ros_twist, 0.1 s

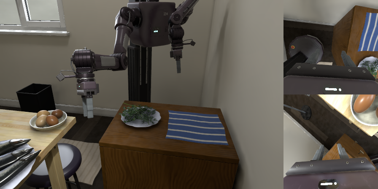R 519 -657 820, 33 -14 -93, -94 4 -33, 45. L 365 -38 851, 18 2 -98, 70 -71 11, 73. Camera 1173 -858 1192, -75 52 -41, 56 83 0

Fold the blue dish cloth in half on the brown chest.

right_twist: {linear: {x: 0.118, y: 0.142, z: -0.045}, angular: {x: 0.01, y: -0.16, z: 0.49}}
right_gripper: {position: 0.045}
left_twist: {linear: {x: -0.008, y: 0.012, z: 0.036}, angular: {x: -0.03, y: -0.11, z: 0.69}}
left_gripper: {position: 0.067}
